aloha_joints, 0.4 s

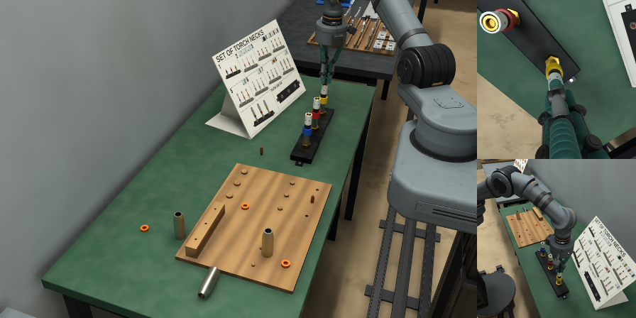R joints 62 -10 55 65 -19 70 -163, 428 -512 161, 0 0 -100, 100 4 0, 9. Torso joints 872. Base. Camera 168 997 892, 29 -76 -58, -93 -36 0
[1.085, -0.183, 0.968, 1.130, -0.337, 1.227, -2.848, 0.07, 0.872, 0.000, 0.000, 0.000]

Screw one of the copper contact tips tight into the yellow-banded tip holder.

[1.014, -0.088, 0.959, 1.149, -0.331, 1.212, -2.218, 0.00, 0.872, 0.000, 0.000, 0.000]
